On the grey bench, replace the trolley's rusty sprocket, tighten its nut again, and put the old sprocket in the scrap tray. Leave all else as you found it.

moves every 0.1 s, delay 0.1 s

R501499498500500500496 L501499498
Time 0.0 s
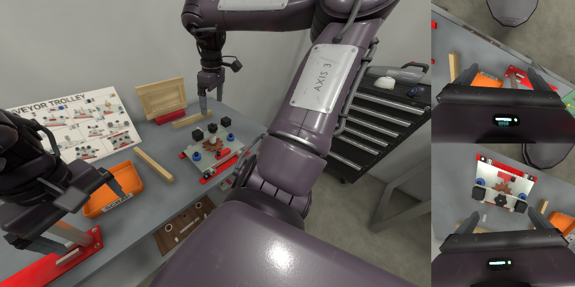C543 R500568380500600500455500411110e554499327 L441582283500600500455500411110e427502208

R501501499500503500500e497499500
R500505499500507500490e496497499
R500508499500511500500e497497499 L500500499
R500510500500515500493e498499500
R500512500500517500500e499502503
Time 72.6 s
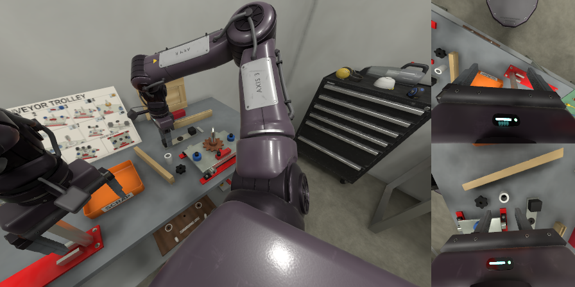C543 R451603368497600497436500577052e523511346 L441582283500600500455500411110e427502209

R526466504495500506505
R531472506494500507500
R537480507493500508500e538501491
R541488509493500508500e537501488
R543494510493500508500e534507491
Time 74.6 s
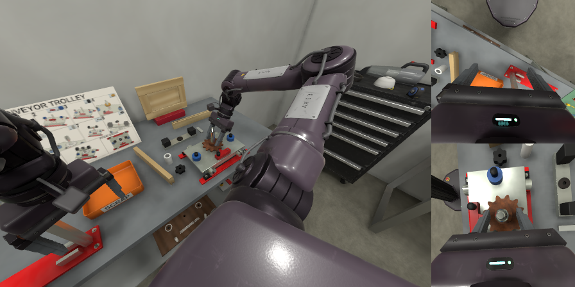C543 R498615381462587468436500577058e567527342 L440582283500600500455500411110e427502208

hold
hold
hold
R500499499
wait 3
R501500498
hold
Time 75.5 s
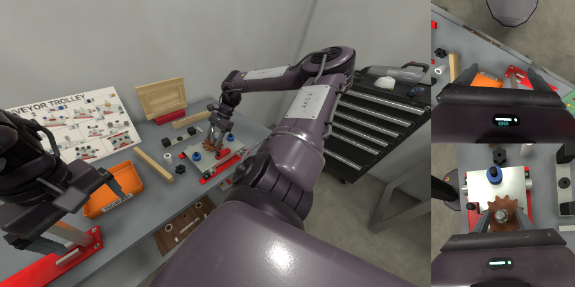C543 R498615381462587468436500577058e567527342 L440582283500600500455500411110e427502208

R501501499
R500501499
R500501498
R500501498
hold
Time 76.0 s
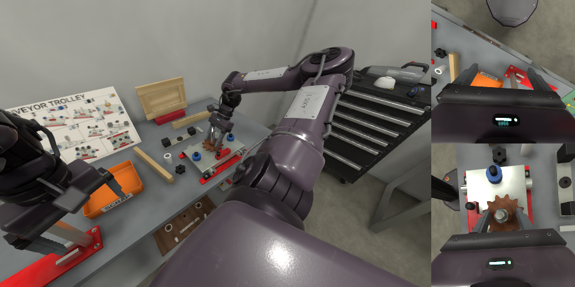C543 R498616381462587468436500577058e566527342 L440582283500600500455500411110e427502208

hold
R501499499500500500460
R501499499500500500460
R500499498500500500460
hold
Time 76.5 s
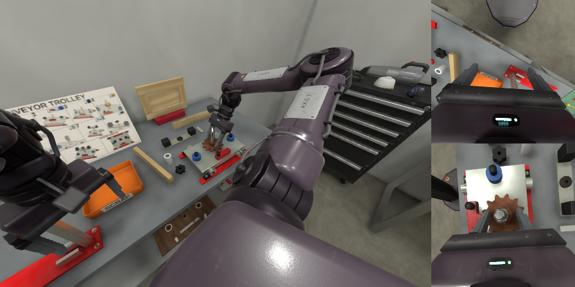C543 R498616381462587468436501577051e566528342 L440582283500600500455500411110e427502208

R501499498500500500460
R501499498500500500490
R501499498500500500490
R501499498500500500490
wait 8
R501498499
R501497499
R501496499
R501494499
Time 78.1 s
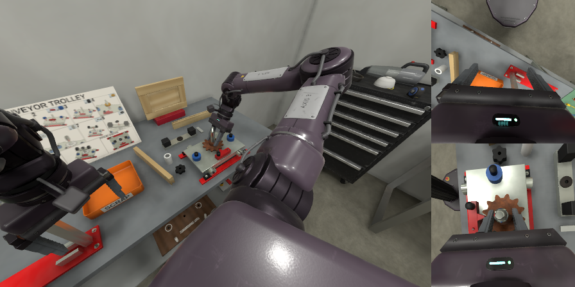C543 R498616381462587468436501577040e566527342 L440582283500600500455500411110e427502208

R501493499
R500494498
R500495498e501503501
R500495499
R501496499
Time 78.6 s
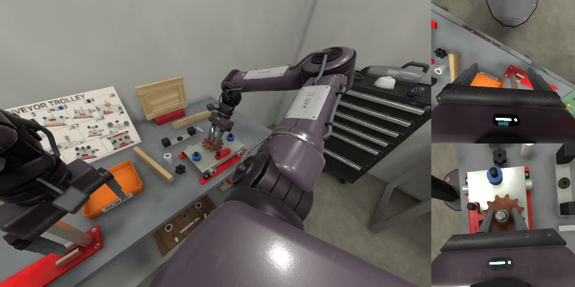C543 R498615381462587468436501577040e567527342 L440582283500600500455500411110e427502208

hold
hold
R500496498
R501494498
R501492498
R500490499
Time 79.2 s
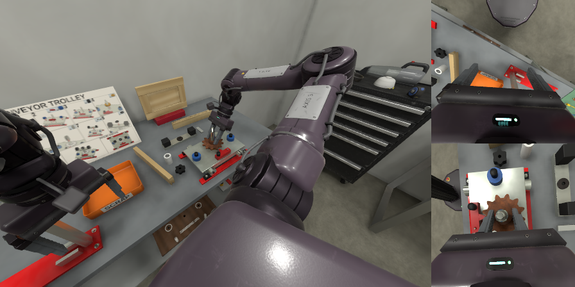C543 R498613381462587468436501577040e567527341 L440582283500600500455500411110e427502208

R500487499
R500486498
R500485498
R500485498
R500485498
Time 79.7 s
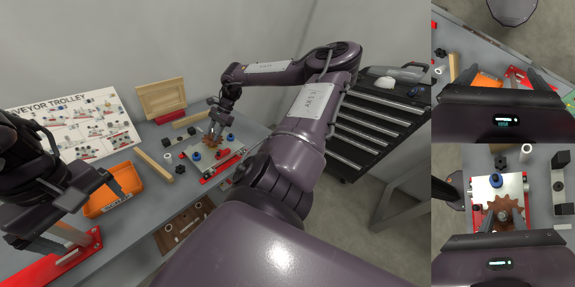C543 R498608381462587468436501577040e567524340 L440582283500600500455500411110e427502208

R501484498
R501484499
R501486499
R500486499
R500485499
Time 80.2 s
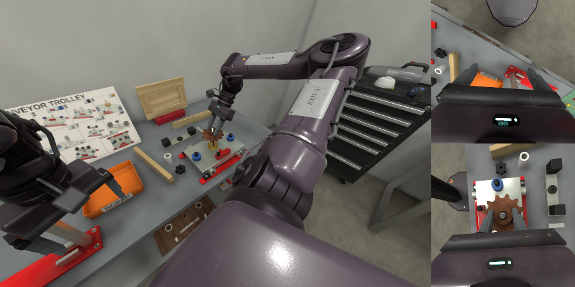C543 R498600381462587468436501577040e566521338 L440582283500600500455500411110e427502208

R500485499
R500485499
R500485498
R501486498
R502486498
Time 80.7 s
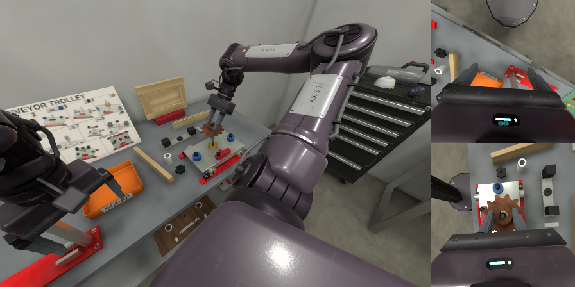C543 R498593381462587468436501577040e565517337 L440582283500600500455500411110e427502208

R501486498
R501489498
R501492498e496493497
R500495498e496494498
hold
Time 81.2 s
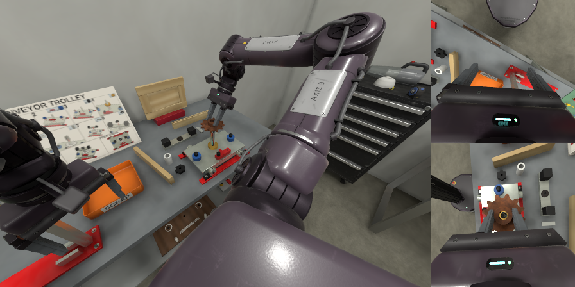C543 R498587381462587468436500577040e564514335 L440582283500600500455500411110e427502208

hold
hold
R499497496
R496497492
R492497487
R489497483
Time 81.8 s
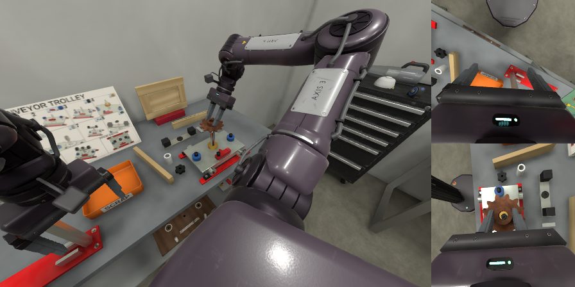C543 R497587380462587468436501577040e565514334 L440582283500600500455500411110e427502208

R484497479
R480497474
R477498468
R475501464
R473507464
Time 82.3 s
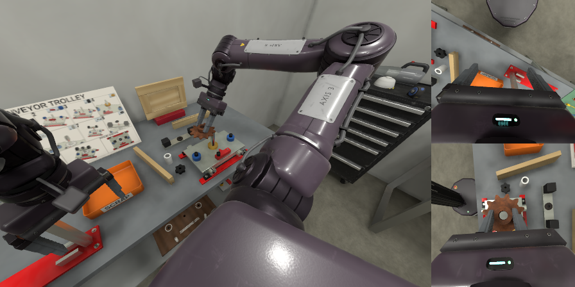C543 R487587367462587468436501577040e569518334 L440582283500600500455500411110e427502208

R473514466
R473517467
R474518467
R475518466
R475518465
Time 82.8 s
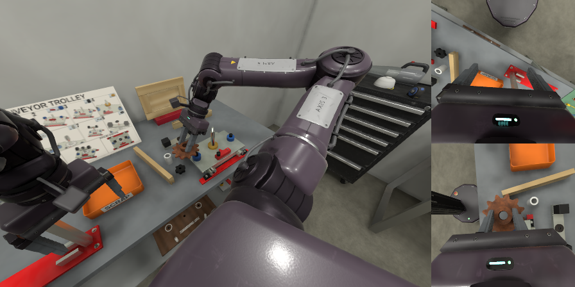C543 R472596349462587468436501577040e569528340 L440582283500600500455500411110e427502208

R474519465e482530523
R473519467
R474517469
R476515470e467570522
R476513470e460571515
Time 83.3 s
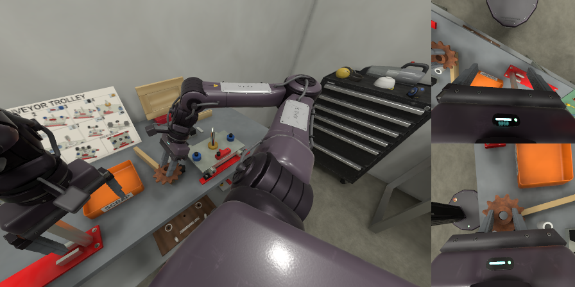C543 R457607331462587468436501577040e558547352 L441582283500600500455500411110e427502209

R473512468e456550510
R479519473e470523505
R489527483e490505502
R498529493e501502499
R502527498e504504498
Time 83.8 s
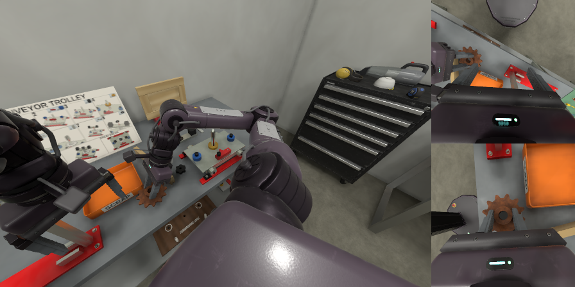C543 R446619317462587468436501577040e542569357 L441582283500600500455500411110e428502209

R503522499e503504498
R501516499e500504499
R500508499
R501503499
hold
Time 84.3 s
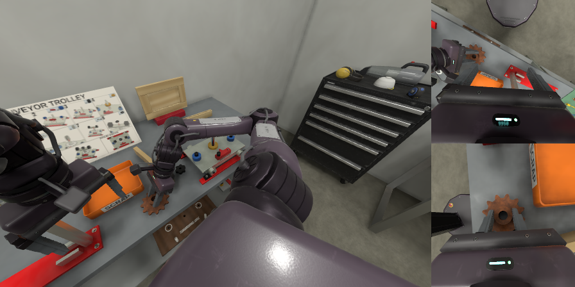C543 R445630316462587468436501577040e543571356 L441582283500600500455500411110e427502208

hold
hold
R501498499
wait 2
R501499498501500500520
hold
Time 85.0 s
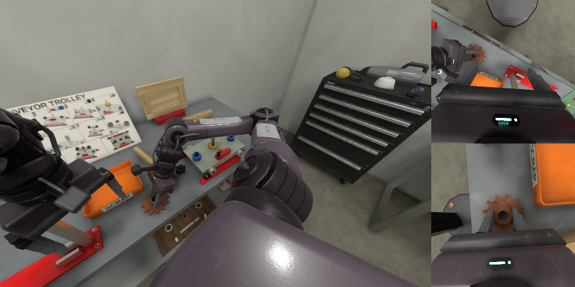C543 R446631316462587468436501577040e544571356 L441582283500600500455500411110e427502209

hold
hold
hold
hold
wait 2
R500496499 L501499494
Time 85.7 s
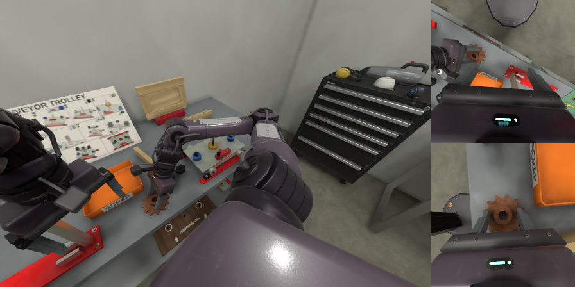C543 R446631316462587468436500577060e543571356 L441582283500600500455500411110e427502209

R500491499 L501499489e501496492
R500484498 L500500484e503492486
R500478498500500500500 L501500480e504490482
R499473498 L501499474e502491477
R495470499500501500500e490495503 L501499471e498495474
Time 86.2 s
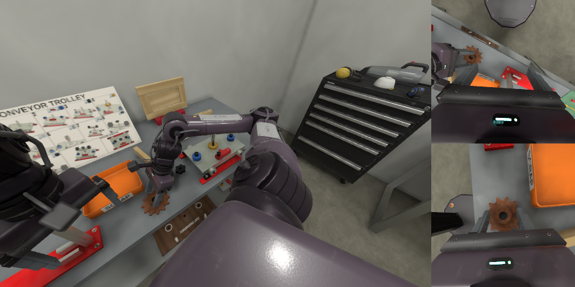C543 R445626316462587468436500577060e543570357 L441582278500600500455500411110e428499202

R483475504500503500500e479497505 L501500470
R469482509500505500500e467502505 L501500471
R460491511500506500500e462501504 L501499475
R457497511500507500500e462495503 L502499479
R457499512500507500500e465489502 L502499484
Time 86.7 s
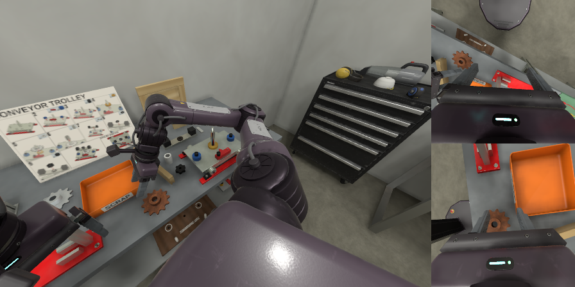C543 R433613320460587471442501581060e530569359 L441582262500600500455500411110e426498188

R458498513501507500500e465488500 L501499488
R458498513501508501500e466489498
R458499512500508501500e467490496 L500500497
R458500510500507501500
R458501506501507500500
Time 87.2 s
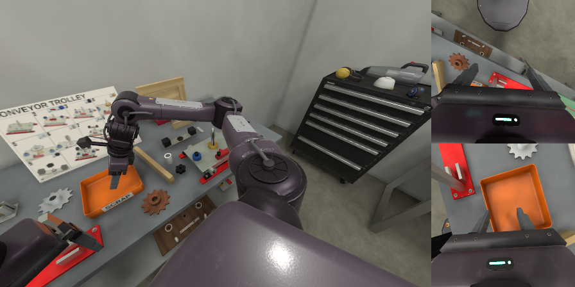C543 R409613327456587476454501589060e511563359 L442582257500600500455500411110e426498183

R458501497501507500500
R457500490500507501500
R458500488500507501500
R459499488501507501500
R459499487501506501500
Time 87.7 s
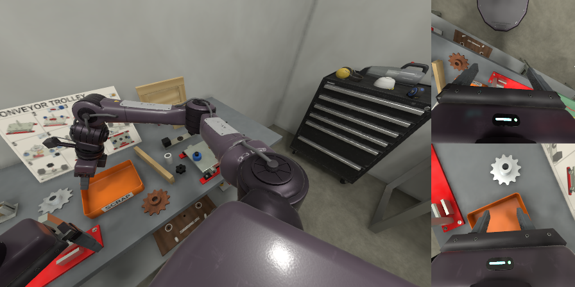C543 R385613326454587482465501594060e490561351 L442582257500600500455500411110e426498183

R459499487500506500500
R459498487500507500500
R459499486500507501500
R461501487500506501500
R465505489500505500500
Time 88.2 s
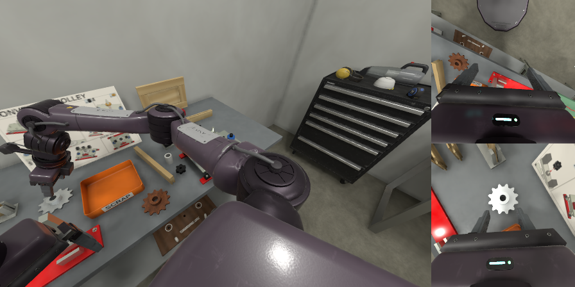C543 R361613319452587488477501597060e469557334 L442582257500600500455500411110e426498183

R476513492501504501500
R489520495
R497521499500501501500
R501518500
R503511499
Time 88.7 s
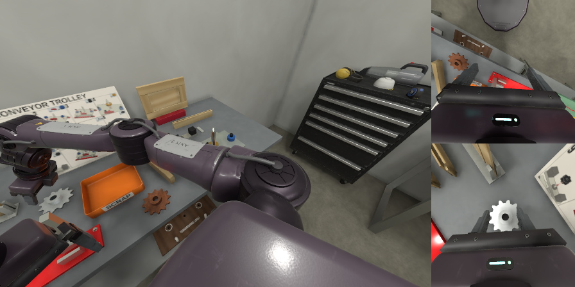C543 R350621316451587492483500599060e458557317 L442582257500600500455500411110e426498184

R503505499
hold
hold
hold
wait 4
R504499499 L502499499
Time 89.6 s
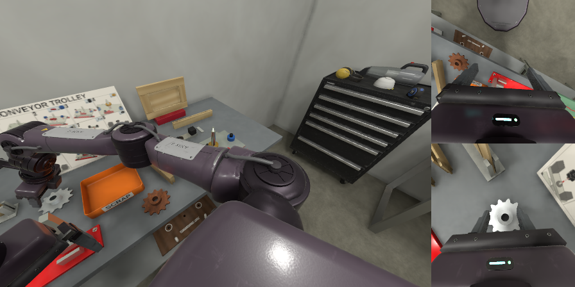C543 R350624316451587491483500599060e459559317 L442582257500600500455500411110e426498184

L503499499
R504499500
hold
hold
R503501500
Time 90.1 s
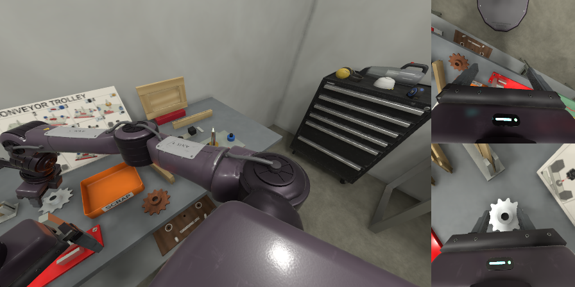C543 R350624316451587491483500599060e459560318 L443582257500600500455500411110e426498183

R504503501
R504505502
R504506502
R504508501
R503509500
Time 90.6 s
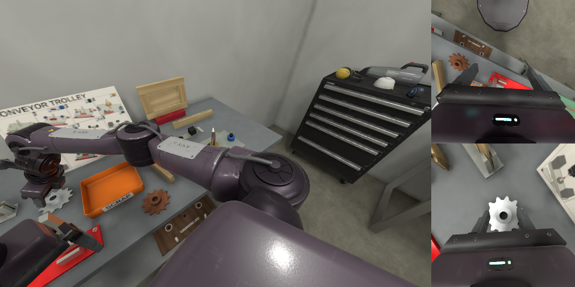C543 R351626317451587491483500599060e460561319 L443582257500600500455500411110e426498183

R503508499
R503506498
R503504499
R502502500
R502501500
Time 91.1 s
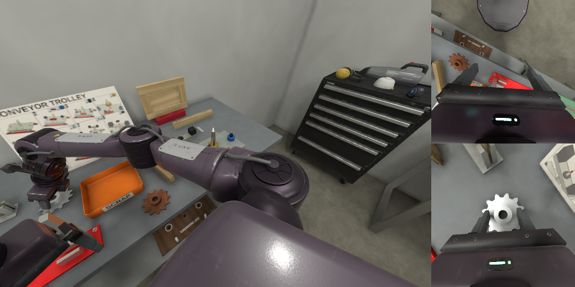C543 R351631317451587491483500599060e460563320 L443582257500600500455500411110e426498183

hold
R503499499
hold
hold
hold
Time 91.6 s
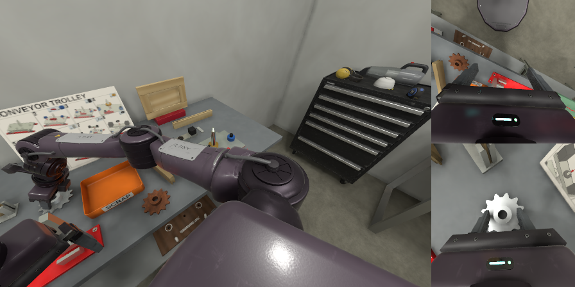C543 R351631317451587491483500599060e460563319 L443582257500600500455500411110e426498183

R502499498
R501499498500500500460
R501499498500500500460
R502499499500500500460
R503499500500500500460
R503499500500500500460
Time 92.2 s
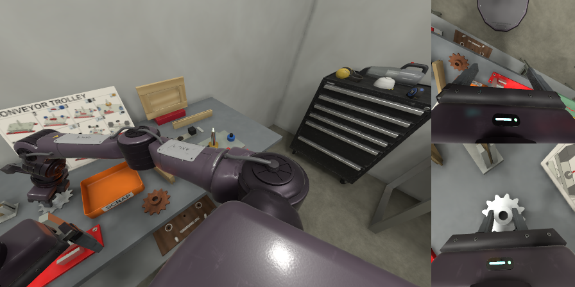C543 R351631317451587491483500599040e459563318 L443582257500600500455500411110e426498184

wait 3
R503495500
R503490500
R502483499
R502478499
R502470498
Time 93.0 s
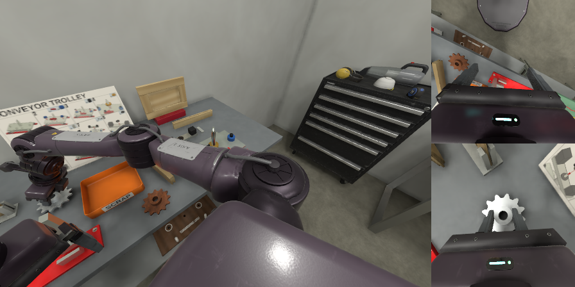C543 R351628317451587491483500599040e460562319 L443582257500600500455500411110e427498183

R504467499
R514471503
R526478509
R536487515e529509539
R543495518
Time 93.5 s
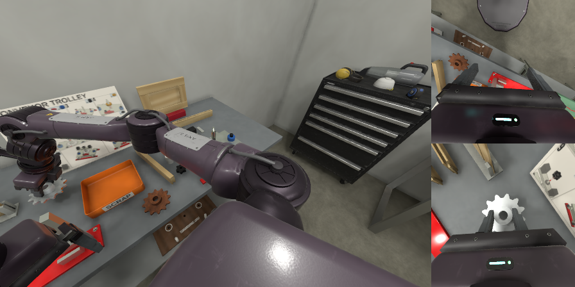C543 R355615318451587492483500599040e465556329 L443582257500600500455500411110e427498184

R544498518
R543498516
R543499515
R543499516
R543497517
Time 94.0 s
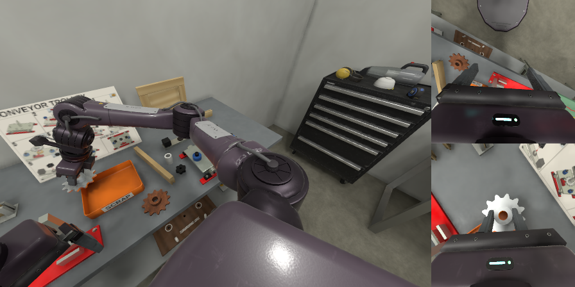C543 R379613329451587492483500599040e486563348 L443582257500600500455500411110e426498183

R543497518
R542497517
R542498515
R541495515
R541492515
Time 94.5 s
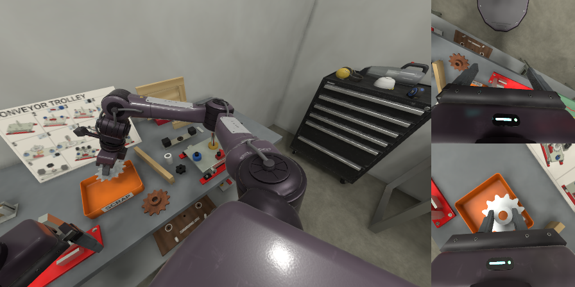C543 R402612339451587492483500599040e508564358 L442582257500600500455500411110e426498183

R541491515
R542491516
R543491517
R542489518
R540489517
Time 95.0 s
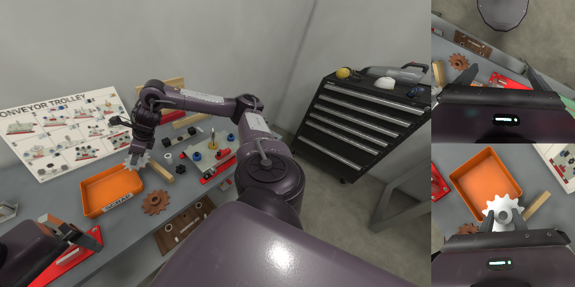C543 R425609349451587491483500599040e532561360 L442582257500600500455500411110e426498183

R539489516
R539489515
R540488515500499500500
R539484514500495500500
R537479514500492500500
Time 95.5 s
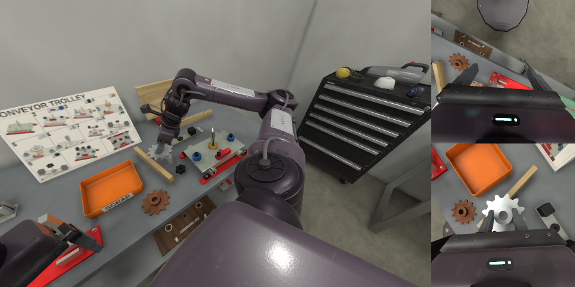C543 R447603359451587491482500598040e553555355 L442582257500600500455500411110e425498183

R536477515500491500500
R534477516500491500500
R527480512500492500500
R520486508500494500500
R517488506500495500500e505491496
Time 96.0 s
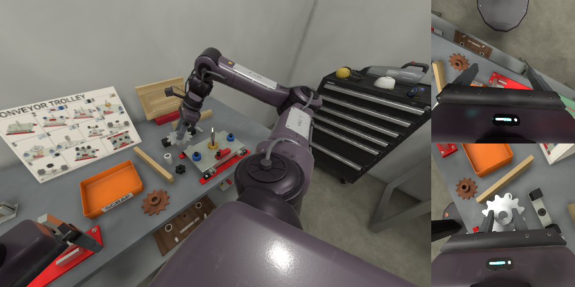C543 R465593368453587483467501594040e563551350 L442582257500600500455500411110e425498183

R518488506500496500500e507484494
R526489509500493500500e508480492
R534488514500489500500e508473490
R538492514500488500500e506468488
R537497513501489500500e503469488
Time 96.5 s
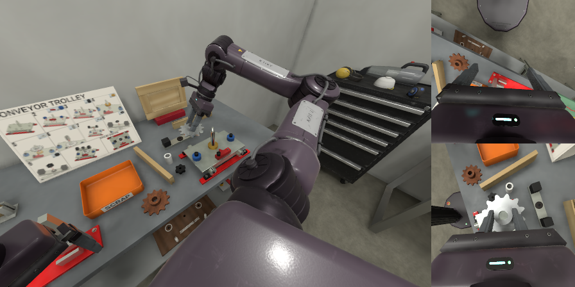C543 R479587374456587477454501589040e568540346 L442582257500600500455500411110e425498183

R533499511501490500500e498470490
R528499509500491500500e494472492
R522499506500493500500e492475493
R517498504500495500500e492478494
R512498502501497500500e494484495
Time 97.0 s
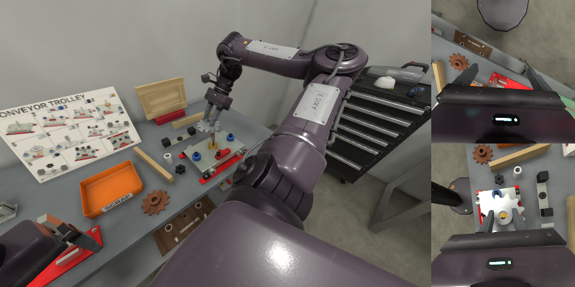C543 R495587380461587469439500579040e567524340 L442582257500600500455500411110e425498183

R507498500e495489497
R503498499500500500500
hold
R501498498
hold
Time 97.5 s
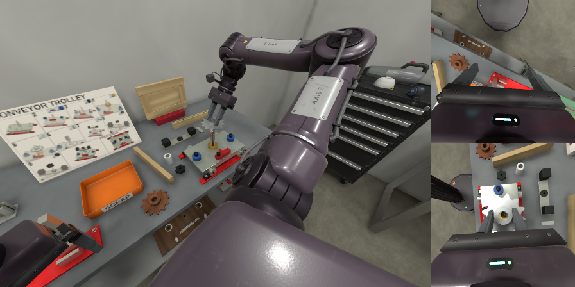C543 R498587382462587468436500577040e566519338 L442582257500600500455500411110e425498183

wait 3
R500498498
R499498497
R499498497
hold
hold
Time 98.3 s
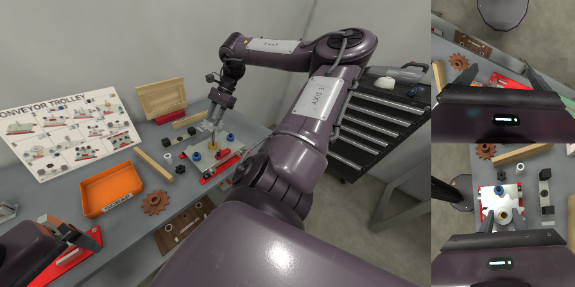C543 R498587381462587468437500577040e566519338 L442582257500600500455500411110e425498183

R500499498
R500501498e497497500
R500504498e496496500
R500505497e497498501 L500499498
R500507497500500500500e498500501
R501507498e498500501
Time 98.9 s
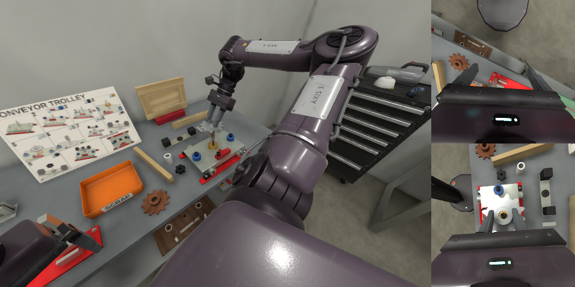C543 R498589381462587468436501577040e566519337 L442582257500600500455500411110e425498183

R501507498e498499501
R501505498e498499501
R501503498e498500502
R500501499
R500500498
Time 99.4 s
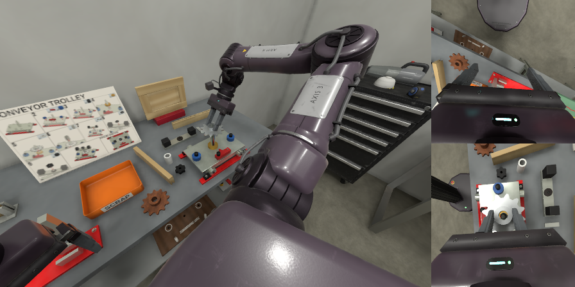C543 R498594381462587468436501577040e566518337 L442582257500600500455500411110e425498183

R501499498
hold
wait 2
R501498499
R502499499
R502499499
